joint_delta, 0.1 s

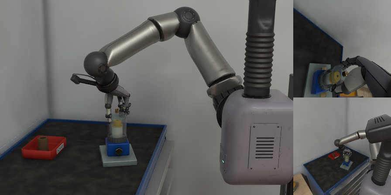R joints 155 27 24 104 -51 -100 158, 403 -239 129, 0 0 -100, -59 -81 0, 51, tips 11 7 105, 21 70 106, 6 72 105, -8 37 47. Torso joints 773. Base. Camera 331 1065 532, -1 -97 -25, -100 1 0

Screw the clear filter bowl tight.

R502491493495512502500503t500498500i500503500m500503500r500499500
